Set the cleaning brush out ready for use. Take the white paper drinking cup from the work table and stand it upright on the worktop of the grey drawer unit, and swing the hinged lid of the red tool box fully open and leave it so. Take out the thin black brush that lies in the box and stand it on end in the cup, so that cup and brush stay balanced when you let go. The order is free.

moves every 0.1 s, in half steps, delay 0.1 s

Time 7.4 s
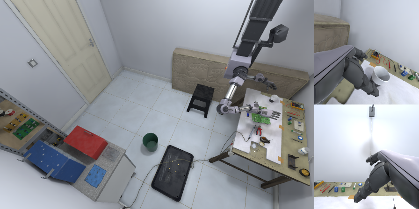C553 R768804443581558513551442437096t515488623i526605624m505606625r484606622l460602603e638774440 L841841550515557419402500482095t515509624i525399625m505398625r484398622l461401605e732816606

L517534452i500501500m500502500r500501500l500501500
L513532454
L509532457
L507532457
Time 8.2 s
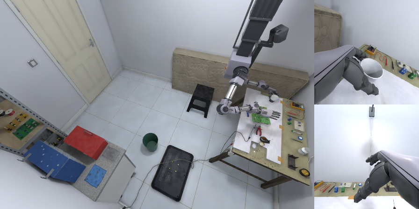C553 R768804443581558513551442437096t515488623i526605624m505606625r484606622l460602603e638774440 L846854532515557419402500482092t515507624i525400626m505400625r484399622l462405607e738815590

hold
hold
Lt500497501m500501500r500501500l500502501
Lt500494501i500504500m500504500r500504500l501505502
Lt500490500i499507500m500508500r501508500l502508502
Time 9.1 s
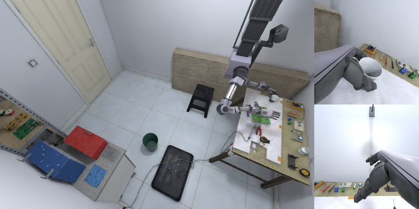C553 R768804443581558513551442437096t515488623i526605624m505606625r484606622l460602603e638773440 L846854531515557419402500482066t515493625i524412626m505412625r486412622l464416610e738815590

Lt500501500i500499500m500505500r500505500
Lt500496500i500499500m500499500r500503500l500501500
Lt500492500i500503500m500501500
Lt500488500i500506500
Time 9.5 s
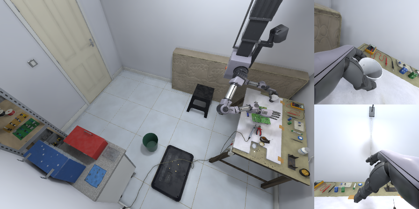C553 R768804443581558513551442437096t515488623i526605624m505606625r484606622l460602603e638773440 L846854531515557419402500482063t515493625i524414626m505416625r486418622l465418609e738815590

Lm500503500
Lt501490499i499508499m500505499r500503500l500502500
Lm500506499
Lt501490499i499508500m500506499r500503500l501503500
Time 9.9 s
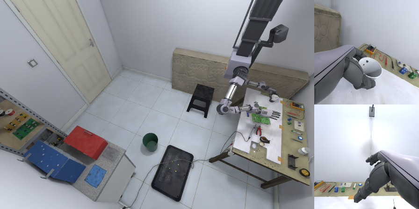C553 R768804443581558513551442437096t515488623i526605624m505606625r484606622l460602603e638774440 L846854531515557419402500482057t515489624i524416625m505417625r486421622l465420610e738815590

Lt501489499r500502500
hold
L500486500
L500464500t501491500m500504500r500502500l500501500
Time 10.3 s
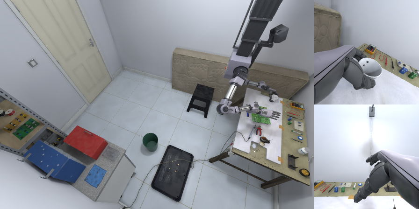C553 R768804443581558513551442437096t515488623i526605624m505606625r484606622l460602603e638774440 L846853531515557419402500482055t515488624i524417626m505418625r486422622l465422610e737815590

L500446502t500493500i500505500
L501436506t500496500i500504500m500502500l500501500
L500430522500498500500t500497500i500502500
L503430542500496502500t500498500m500501500
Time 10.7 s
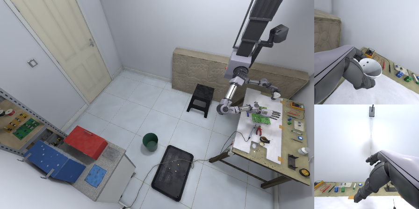C553 R768804443581558513551442437096t515488623i526605624m505606625r484606622l460602603e638773440 L846840534516557419402500481054t515488624i524418626m505419625r487424622l466423610e736815590

L503430560500496502500t500499500i500501500
L502434572500494500500
L500436576500494500500
L500436576500494500500
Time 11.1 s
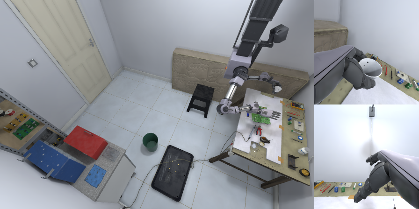C553 R768804443581558513552442437096t515488623i526605624m505606625r484606622l460602603e638773440 L846825549519558420403499477055t515489624i524418626m505419625r487424622l466423610e736816604

L502436576500494500500t501497500
L502436576498494500500t501496500i500502500m500502500l500501500
L502436576500494500500
L502436578500494500500
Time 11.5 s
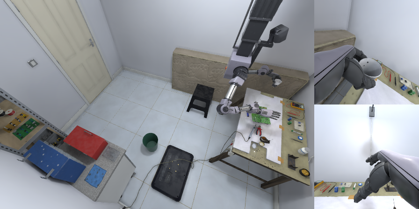C553 R768804443581558513552442437096t515488623i526605624m505606625r484606622l460602603e638773440 L847810565523557421404499472055t515489625i524418626m505419626r487424622l466424610e741811627

L502440574500494500500
L502440572500494500500t500497500
L502450556500494500500
L501464542
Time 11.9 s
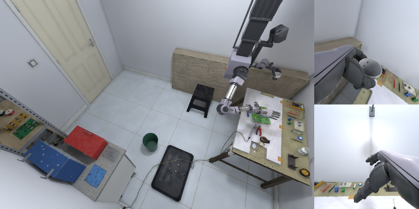C553 R768804443581558513552442437096t515488623i526605624m505606625r484606622l460602603e638773440 L847798581526558423405499468055t515489625i524418626m505419626r487424622l466424610e747794656

L500480522
hold
Li500501500
Lt500498500
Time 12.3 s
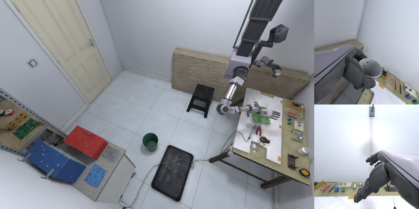C553 R768804443581558513551442437096t515488623i526605624m505606625r484606622l460602603e638773440 L847796583526558423406499467055t515489625i524418626m505419626r487424622l466424610e749785664

hold
Lt500497500 B499498499
Li500502500 B496495495
Lt500496500 B492490491
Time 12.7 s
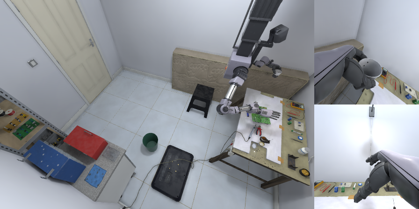C553 R767804442581558513551442436096t515488623i526605624m505606625r484606622l460602603e636774440 L847795582526558422405499468055t515489625i524418626m505419626r487424622l466424610e749786663

B489484487
B485479483
Lt500497500 B482475479
B478471475
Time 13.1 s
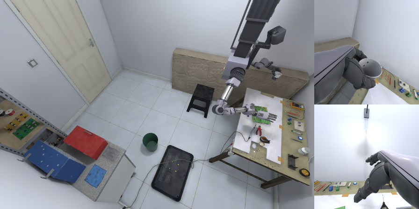C553 R752804434581558508548442434096t515488623i526605624m505606625r484606622l460602603e621774438 L839796569522558421404499473055t515489625i524418626m505419626r487424622l466424610e745786656

B475467471
B472463468
B470460465
B467456462
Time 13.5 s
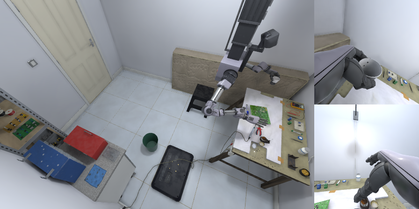C553 R722804420582558501541442430096t515488623i526605624m505606625r484606622l460602603e592773437 L821795547514558420402499482055t515489625i524418626m505419626r487424622l466424610e736786642

B465453460
B461449456
B459447454
B458446452
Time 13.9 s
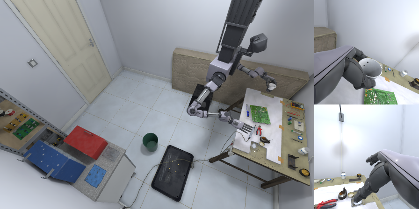C553 R680804406581558490532442425096t515488623i526605624m505606625r484606622l460602603e554773440 L795796519504558418400499495055t515489625i524418626m505419626r487424622l466424610e723786624

B457444451
B456443450
B455442450
B455442450
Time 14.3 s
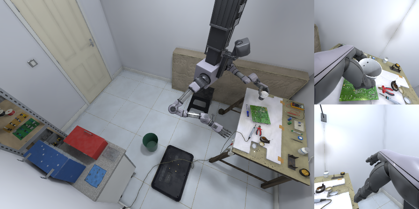C553 R628804397579558478520442421096t515488623i526605624m505606625r484606622l460602603e509773450 L759796491491558419401499510055t515489625i524418626m505419626r487424622l466424610e704786606

B456443450
B456444450
B457444451
B457444451
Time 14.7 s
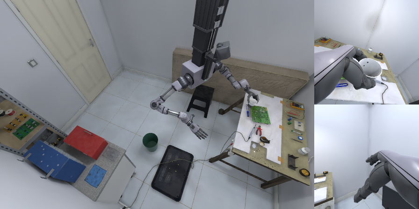C553 R577804396575558466508442419096t515488623i526605624m505606625r484606622l460602603e467773466 L721796469479558421403499525055t515489625i524418626m505419626r487424622l466424610e683786591

B457445452
B460448455
B462450456
B465453459
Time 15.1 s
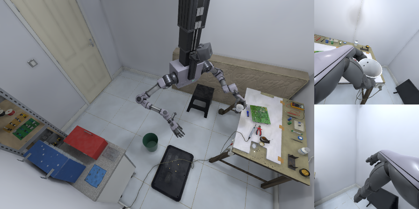C553 R529804402569558456497442418096t515488623i526605624m505606625r484606622l460602603e430773487 L681796454468558425408499538055t515489625i524418626m505419626r487424622l466424610e662786580

B467456462
B470460466
B472463468
B475468472
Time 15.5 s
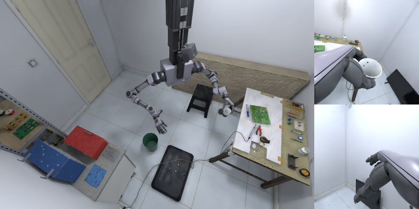C553 R493804411564558449488442419096t515488623i526605624m505606625r484606622l460602603e404773506 L650796447460558429412499548055t515489625i524418626m505419626r487424622l466424610e644786574

B478471475
B482475479
B486480482
B489485487
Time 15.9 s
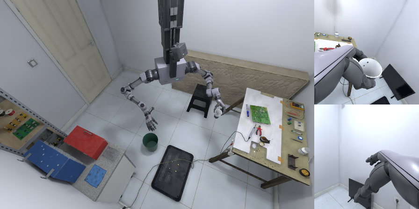C553 R471804419560558445482442420096t515488623i526605624m505606625r484606622l460602603e389773519 L630796444456558431416499554055t515489625i524418626m505419626r487424622l466424610e633786571

B493489491
B496494495
hold
hold
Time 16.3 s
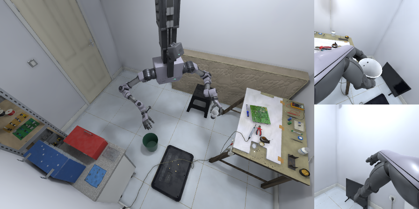C553 R466804421559558444481442421096t515488623i526605624m505606625r484606622l460602603e385774523 L625796443454558432417499555055t515489625i524418626m505419626r487424622l466424610e630786570

hold
hold
hold
B500499499
